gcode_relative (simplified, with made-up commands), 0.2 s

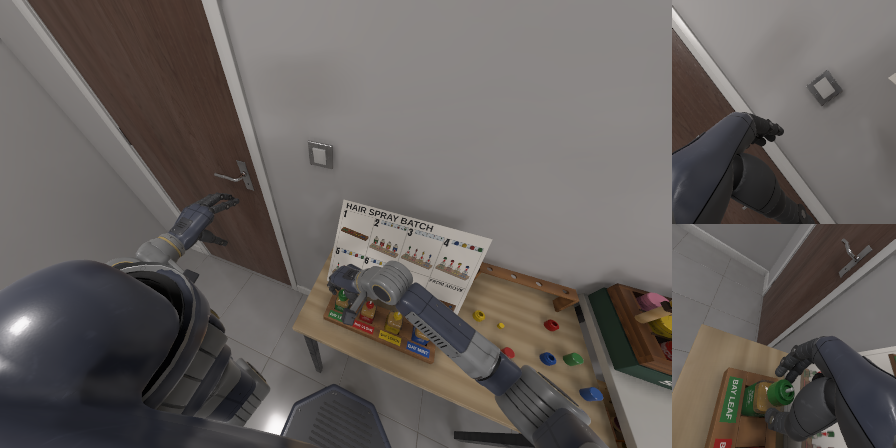R 375 123 105, 1 -1 -100, 33 94 -1, 39, tips 15 20 124, 24 74 126, 6 74 125, -10 40 64, -21 39 58. L 365 453 292, 71 1 -71, -71 -1 -71, 96, tips 15 12 123, 21 -106 124, 4 -106 125, -13 -107 122, -28 -104 102. Base. Camera 105 32 731, 62 26 -74, 39 -92 0

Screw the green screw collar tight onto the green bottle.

T1 G91 G1 X0.5 Y-1.2 Z-0.7 A0.1 B0.3 C22.4 S39.0
T1 M100 (ring) 0.1 0.3 0.3
T1 M100 (little) -0.5 -0.2 0.5
